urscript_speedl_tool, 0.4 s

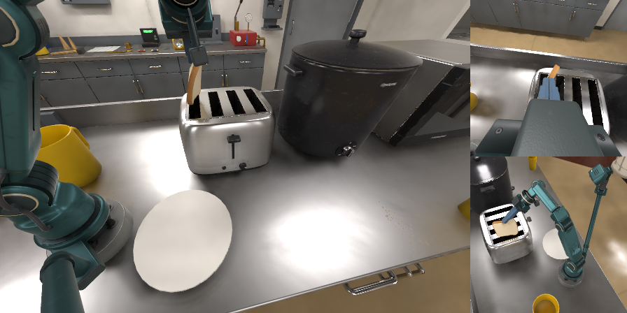R -105 96 446, -19 64 74, 97 1 24, 0. Camera 1310, 0 70 71, 100 0 0

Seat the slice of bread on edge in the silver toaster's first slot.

speedl(in_tool([-0.008, 0.001, 0.005, 0.18, 0.17, -0.15]), a=5)
rq_move(255)
